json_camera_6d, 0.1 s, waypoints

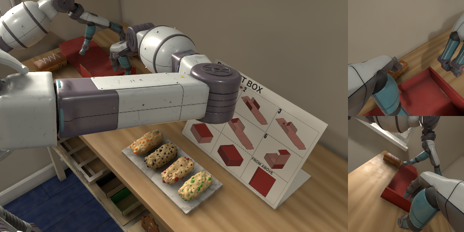R -197 -168 1368, -4 68 73, -58 -61 54, 52, tips 21 23 153, 30 97 155, 6 96 155. L -295 -285 1486, 7 82 57, -85 35 -39, 119, tips 21 33 140, 30 -150 138, 6 -152 139. Base. Camera 938, 0 -73 -68
{"right": {"position": [-0.197, -0.168, 1.368], "rotation": [-0.815, 0.398, -0.421, -0.578, -0.612, 0.540], "gripper": 0.052, "thumb": [0.021, 0.023, 0.153], "index": [0.030, 0.097, 0.155], "middle": [0.006, 0.096, 0.155]}, "left": {"position": [-0.295, -0.285, 1.486], "rotation": [0.520, 0.454, -0.724, -0.851, 0.346, -0.395], "gripper": 0.119, "thumb": [0.021, 0.033, 0.140], "index": [0.030, -0.150, 0.138], "middle": [0.006, -0.152, 0.139]}, "base": [0.000, 0.000, 0.000]}

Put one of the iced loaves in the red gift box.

{"right": {"position": [-0.178, -0.150, 1.344], "rotation": [-0.819, 0.391, -0.420, -0.569, -0.650, 0.504], "gripper": 0.051, "thumb": [0.022, 0.023, 0.153], "index": [0.030, 0.094, 0.155], "middle": [0.006, 0.094, 0.154]}, "left": {"position": [-0.279, -0.292, 1.486], "rotation": [0.444, 0.488, -0.751, -0.894, 0.298, -0.335], "gripper": 0.119, "thumb": [0.021, 0.037, 0.139], "index": [0.030, -0.151, 0.139], "middle": [0.006, -0.152, 0.140]}, "base": [0.000, 0.000, 0.001]}
